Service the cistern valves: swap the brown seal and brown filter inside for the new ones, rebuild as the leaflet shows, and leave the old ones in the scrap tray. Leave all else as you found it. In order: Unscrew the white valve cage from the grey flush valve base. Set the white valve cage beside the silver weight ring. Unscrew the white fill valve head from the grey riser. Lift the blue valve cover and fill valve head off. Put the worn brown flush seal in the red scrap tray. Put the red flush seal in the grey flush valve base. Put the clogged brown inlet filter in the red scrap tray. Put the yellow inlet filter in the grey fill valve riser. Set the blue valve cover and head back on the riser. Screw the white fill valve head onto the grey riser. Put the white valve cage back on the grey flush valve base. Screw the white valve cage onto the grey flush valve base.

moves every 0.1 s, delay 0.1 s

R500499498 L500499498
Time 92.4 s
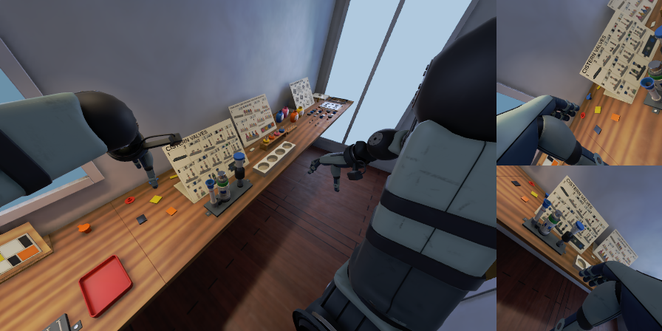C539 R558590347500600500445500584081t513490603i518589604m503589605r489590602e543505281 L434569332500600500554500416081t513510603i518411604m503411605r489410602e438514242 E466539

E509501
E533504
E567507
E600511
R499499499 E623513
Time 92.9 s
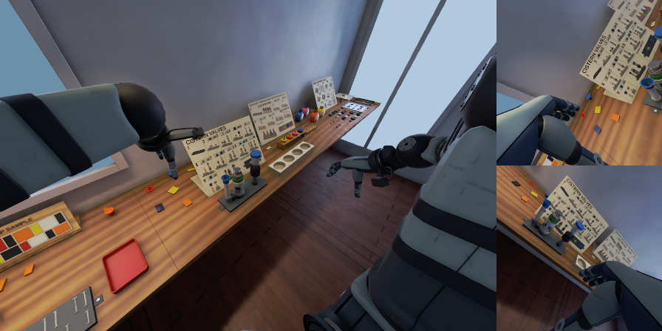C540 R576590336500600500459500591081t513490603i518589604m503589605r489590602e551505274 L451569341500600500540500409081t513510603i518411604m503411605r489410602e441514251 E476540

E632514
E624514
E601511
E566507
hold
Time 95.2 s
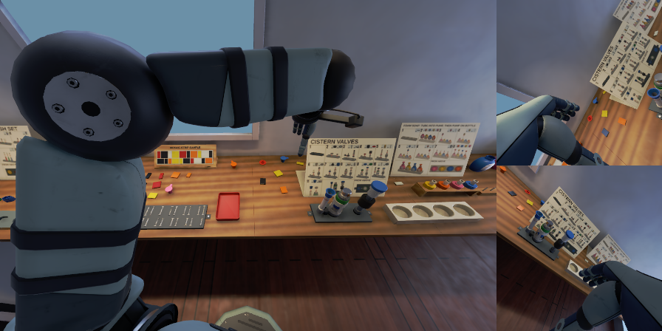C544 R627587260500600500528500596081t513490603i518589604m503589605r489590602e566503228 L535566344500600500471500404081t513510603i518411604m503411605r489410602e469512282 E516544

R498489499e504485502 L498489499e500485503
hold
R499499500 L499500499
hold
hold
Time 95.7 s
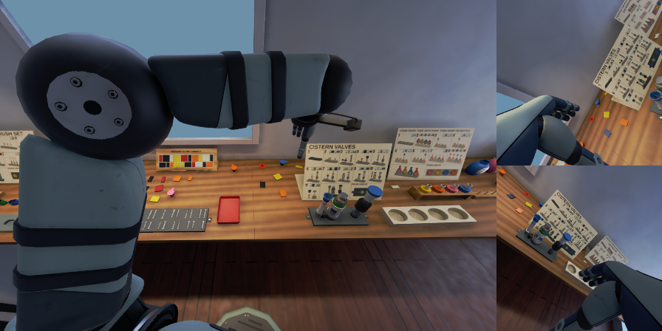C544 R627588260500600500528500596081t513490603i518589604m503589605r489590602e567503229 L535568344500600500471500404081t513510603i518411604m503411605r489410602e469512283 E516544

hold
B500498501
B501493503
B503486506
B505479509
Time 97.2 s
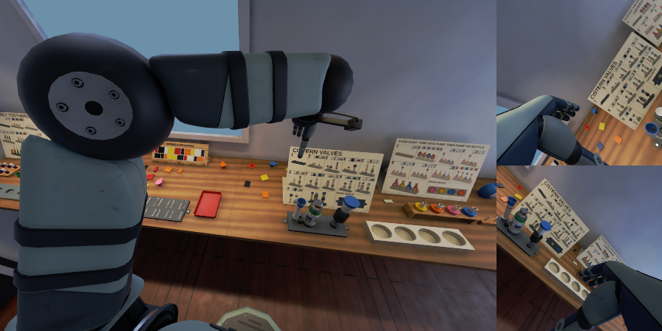C544 R627588260500600500528500596081t513490603i518589604m503589605r489590602e564503228 L535567344500600500471500404081t513510603i518411604m503411605r489410602e467512284 E516544

B514441525
B514443524
B513446523
B512450521
B511455519
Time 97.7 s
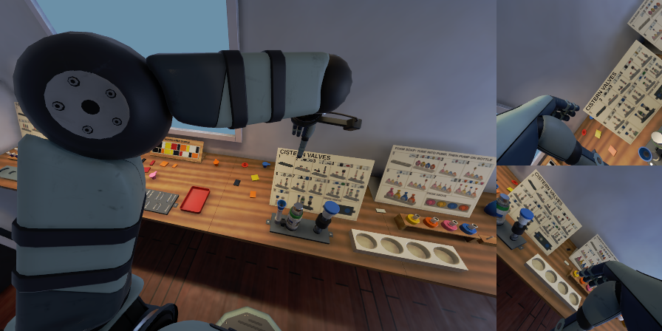C544 R626588260500600500528500596081t513490603i518589604m503589605r489590602e564503228 L534567344500600500471500404081t513510603i518411604m503411605r489410602e466512284 E516544

B510460517
B508465514
B506472511
B504480508
B503488505
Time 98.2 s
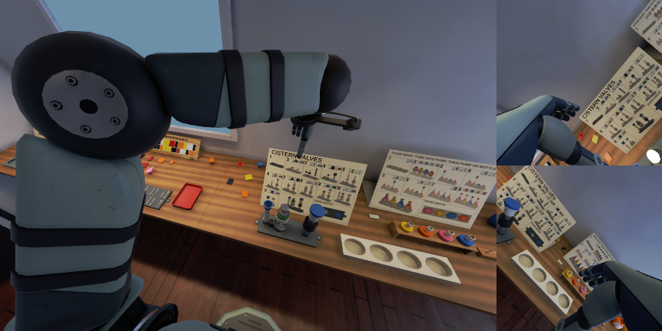C544 R626588260499600500528500596081t513490603i518589604m503589605r489590602e564503228 L534567344499600500471500404081t513510603i518411604m503411605r489410602e466512283 E516544

hold
hold
hold
hold
hold
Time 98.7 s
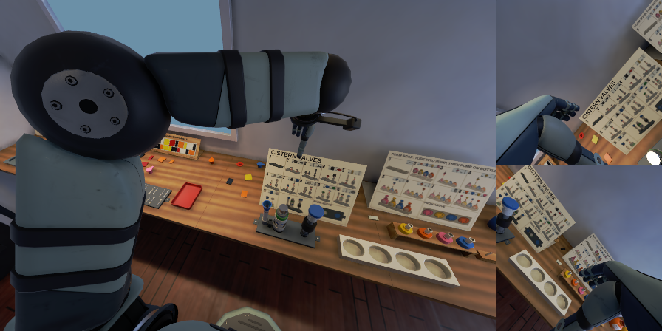C544 R627588260500600500528500596081t513490603i518589604m503589605r489590602e567503228 L534567344500600500471500404081t513510603i518411604m503411605r489410602e469512283 E516544

hold
hold
hold
hold
hold
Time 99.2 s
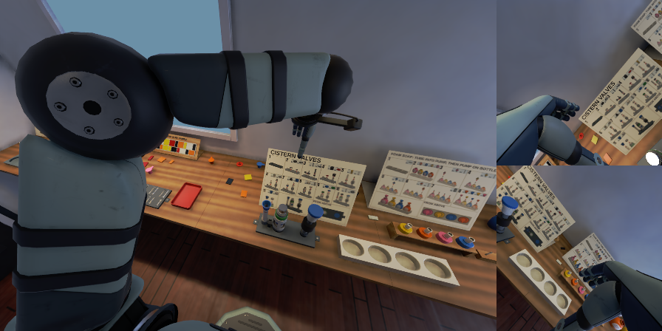C544 R627588260500600500528500596081t513490603i518589604m503589605r489590602e567503229 L535567344500600500471500404081t513510603i518411604m503411605r489410602e469512283 E516544

hold
R492503504500498500500t500503501i500497501m500497500r500497500e499502511 L492506499
R484507511500496500500t500504501i500495501m500495500r500495500e496503523 L484514498
R474510519500494500500t500505501m500495500r500495500e492506537 L473522498500501500500
R466512526500492500500i500497500m500499500r500496500e489511547 L464527498
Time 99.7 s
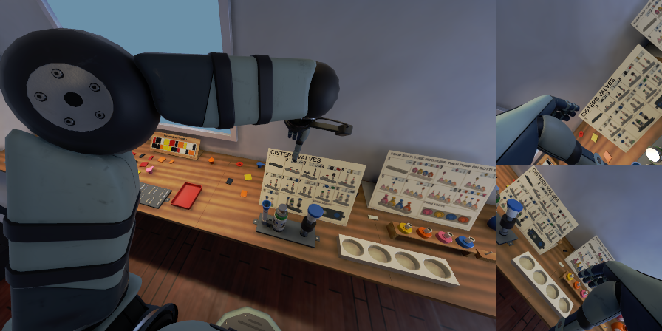C544 R622590263500600500525500597080t513493604i518585605m503586605r490586602e565504233 L530571344499600500471500404081t513510603i518411604m503411605r489410602e465512285 E516544

R460514529500490500500t500510502i500495501m500497500e486515550 L459532497500501499500
R459516530500489500500t500501500i500499500m500499500r500499500e483514540 L459535496500502499500
R460517531501489500500t500505501i500497501m500498500e482511529 L459536495
R460517531501489500500t500512501i500493501m500496500e481508519 L459535494500501501500
R461517529501489500500t500498499i500501499m500499500e480507516 L459532494500501501500
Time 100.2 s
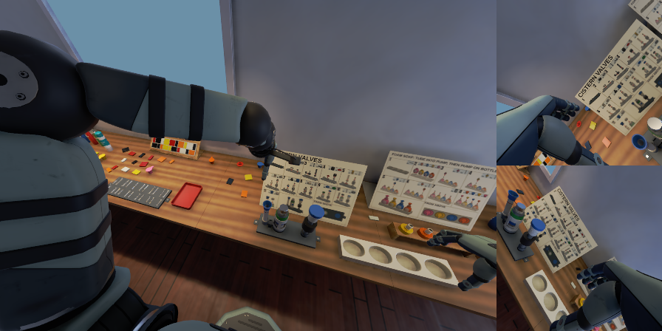C544 R603599279500600500506500600070t513499605i518581606m503583605r490583602e558510254 L511589342500600500469500405081t513510603i518411604m503411605r489410602e448512289 E516544

R461517528500490500500i500503499 L459531494500501500500
R459516530500490500500e479509515 L459532495500502500500
R456515532500489500500e480506509 L458535496
R457515531500489500500t500498500e484502502 L459536496499501500500
R460515531501489500500e492501499 L459536495500501500500
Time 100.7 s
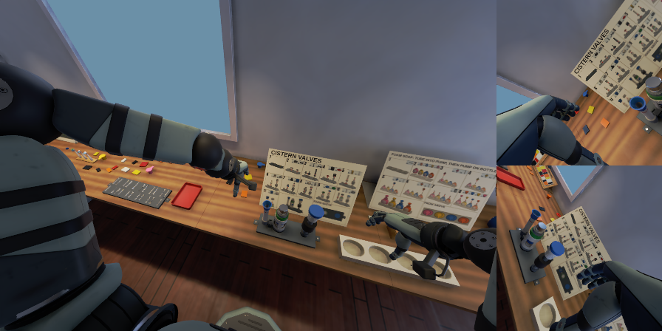C544 R582608296500600499487501599073t513497604i518582605m503582605r490583602e547514261 L489607340500600500466500406081t513510603i518411604m503411605r489410602e431518294 E516544

R461515531501489500500e498500500 L459534494500502500500
R461516532501489500500e503501502 L458534494
R461517534500489500500e507504506 L458535495500501500500
R461517535500489500500e511507509 L459535496
R462517534501489500500e515509512 L462532496500501500500
